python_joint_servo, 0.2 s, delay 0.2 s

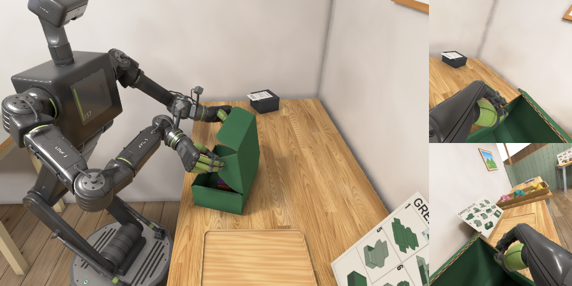R joints 63 20 -80 108 -6 -107 158, 573 -62 991, 85 28 -46, 34 -94 5, 0, tips 15 39 124, 21 53 125, 6 51 125, -10 43 56, -22 42 51. L joints 39 26 -49 116 -20 -98 136, 573 174 991, 87 -20 -46, -25 -97 -4, 0, tips 18 -40 124, 25 -53 126, 5 -51 124, -10 -43 56, -22 -42 51. Torso joints 406. Base. Camera 827 -749 1543, -30 78 -55, 94 34 -5
right.servo_j([1.108, 0.349, -1.392, 1.880, -0.100, -1.867, 2.756])
right.gripper.move(0.000)
right.move_thumb(0.015, 0.039, 0.124)
right.move_index(0.021, 0.053, 0.125)
right.move_middle(0.006, 0.051, 0.125)
right.move_ring(-0.010, 0.043, 0.056)
right.move_little(-0.022, 0.042, 0.051)
left.servo_j([0.684, 0.460, -0.855, 2.016, -0.356, -1.715, 2.380])
left.gripper.move(0.000)
left.move_thumb(0.018, -0.040, 0.124)
left.move_index(0.025, -0.053, 0.126)
left.move_middle(0.005, -0.051, 0.124)
left.move_ring(-0.010, -0.043, 0.056)
left.move_little(-0.022, -0.042, 0.051)
torso.move(0.406)
base.move(0.000, 0.000, 0.000)

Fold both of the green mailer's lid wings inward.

right.servo_j([0.992, 0.357, -1.426, 1.912, -0.322, -1.848, 2.806])
right.move_thumb(0.014, 0.071, 0.107)
right.move_index(0.020, 0.038, 0.118)
right.move_middle(0.004, 0.033, 0.114)
right.move_ring(-0.011, 0.042, 0.056)
left.servo_j([0.590, 0.493, -0.924, 2.050, -0.528, -1.645, 2.505])
left.move_thumb(0.020, -0.073, 0.107)
left.move_index(0.019, -0.032, 0.116)
left.move_middle(0.005, -0.041, 0.119)
left.move_ring(-0.010, -0.044, 0.055)
left.move_little(-0.021, -0.042, 0.051)
torso.move(0.407)
